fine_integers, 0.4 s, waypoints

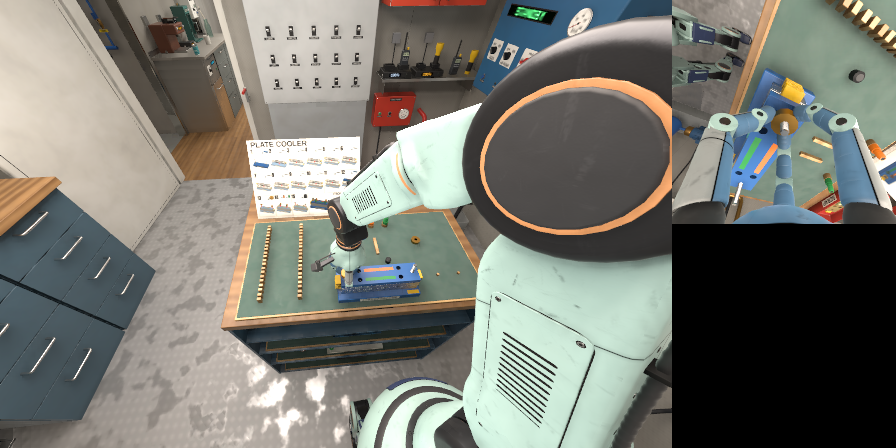R 359 148 110, 0 0 -100, 100 -3 0, 25, tips 0 -20 146, 18 10 146, -18 11 147. Base. Head -5 49. Camera 46 203 680, 66 -5 -75, -8 -100 0
35851,14811,10987,22511,21849,-7,2497,0,-1979,14637,1811,1025,14619,-1804,1050,14655,0,0,0,-797,8490

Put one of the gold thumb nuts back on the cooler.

35868,15019,11087,29898,9664,49,1027,0,-419,13915,-110,-236,13434,267,-177,13481,0,-2,1,-800,8490
